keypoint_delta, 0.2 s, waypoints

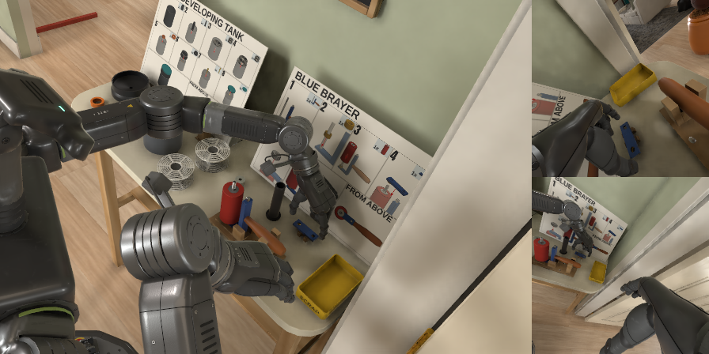R 46 578 327, 0 100 0, 90 0 44, 96, tips 15 -12 123, 21 106 124, 4 106 125, -13 107 122, -28 104 102. L 224 841 671, 0 100 0, -70 0 71, 54, tips 15 0 124, 15 -94 126, 6 -44 75, -10 -40 66, -21 -39 60. Base. Camera 887, 11 72 69, 99 -15 0

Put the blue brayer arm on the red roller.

R500500500501500500501501500t500500500i500500500m500500500r500500500 L500511501504500496498501502t500500500i500500500m500501499r500500500l500500500 B500500500
